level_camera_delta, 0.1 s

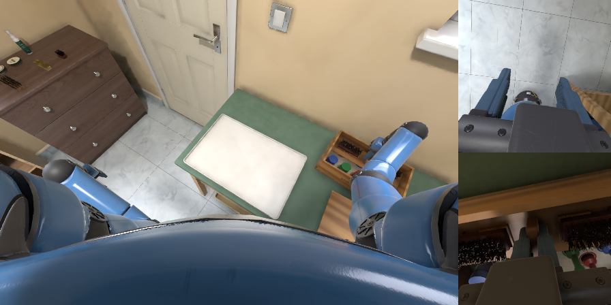R 654 749 352, 0 100 0, 79 0 -62, 13. L -551 700 223, -25 95 17, 57 0 82, 66. Base. Camera 817, 0 89 46, 100 0 0

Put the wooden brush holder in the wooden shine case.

R500501500500500500487 L500500500 B500500500
